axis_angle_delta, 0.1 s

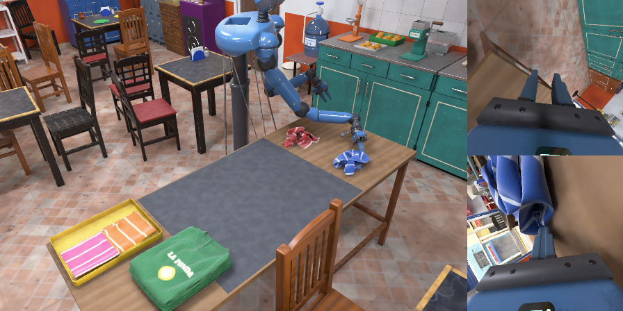R 663 -378 820, 22 -78 -59, -16 57 -81, 0. L 474 170 903, 59 0 -81, 81 0 59, 30. Base. Camera 283 -2191 1981, -17 81 -56, 98 19 -3

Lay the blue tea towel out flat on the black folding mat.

right position: 0.1 -0.3 0.4; rotation: 0.08 0.56 -0.83 0.1; gripper: 3.2
left rotation: 0.15 -0.77 -0.62 0.2
base: 0.0 0.0 0.0
